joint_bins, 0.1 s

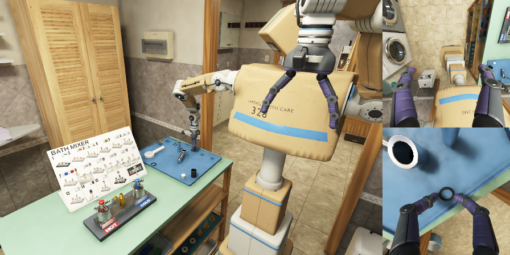R joints -1 75 -138 80 47 -8 -129, -143 -579 27, 0 0 -100, -69 -73 0, 30, tips 0 -24 146, 0 23 146. L joints 157 -11 -146 67 -59 85 -114, 386 120 595, 1 0 -100, 0 -100 0, 126, tips 0 75 146, 0 -74 147. Torso joints 670. Base. Camera 891 212 759, -72 -57 -40, -62 78 1

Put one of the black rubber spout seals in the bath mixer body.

128 128 128 128 128 128 128 61 128 128 128 128 128 128 128 128 128 128 128 128 128 255 128 128 128 128 128 128 128 128 128 128
